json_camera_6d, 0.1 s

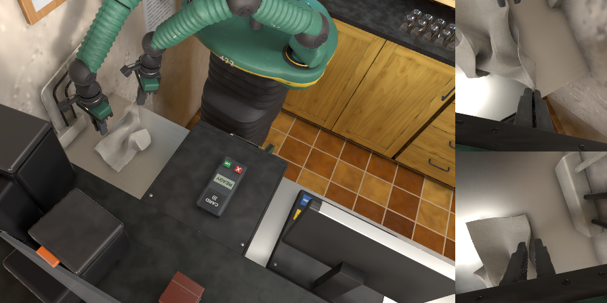R -419 -75 1172, -11 53 84, -79 -56 25, 14. L -305 -179 1241, -34 52 78, -37 -84 40, 2. Base. Camera 1966, 11 -53 -84
{"right": {"position": [-0.419, -0.075, 1.172], "rotation": [-0.601, 0.639, -0.480, -0.792, -0.556, 0.251], "gripper": 0.014}, "left": {"position": [-0.305, -0.179, 1.241], "rotation": [-0.862, 0.153, -0.483, -0.372, -0.840, 0.396], "gripper": 0.002}, "base": [0.000, 0.000, 0.000]}

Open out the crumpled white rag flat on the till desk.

{"right": {"position": [-0.416, -0.082, 1.196], "rotation": [-0.602, 0.639, -0.479, -0.792, -0.557, 0.251], "gripper": 0.014}, "left": {"position": [-0.305, -0.179, 1.240], "rotation": [-0.861, 0.154, -0.484, -0.373, -0.839, 0.396], "gripper": 0.000}, "base": [0.000, 0.000, 0.000]}
